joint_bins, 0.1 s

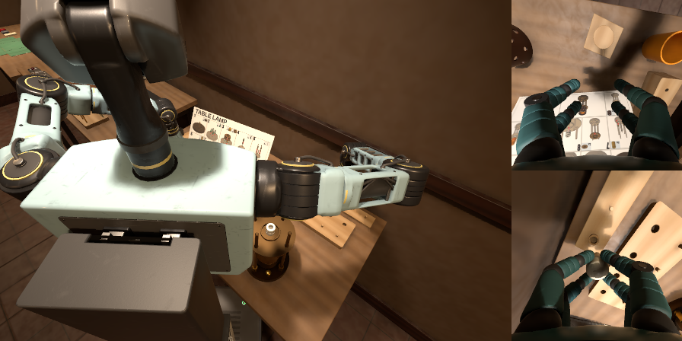R joints 53 75 -81 78 -94 61 13, 424 -506 91, 1 0 -100, -99 16 -1, 7, tips 19 -11 130, 19 12 130, -19 15 131, -19 -13 131. L joints 100 35 -121 98 -86 65 117, 479 156 195, 1 2 -100, 54 84 2, 45, tips 19 31 131, 19 -30 131, -19 -31 131, -19 31 131. Torso joints 788. Base. Camera -205 -163 857, 69 0 -72, 3 -100 2

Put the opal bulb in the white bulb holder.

128 131 129 144 122 131 142 0 128 128 128 128 128 128 128 127 128 128 128 128 128 128 128 128 128 128 128 104 128 128 128 128 128 128 128 128 128 128 128 128 128 128 128 128
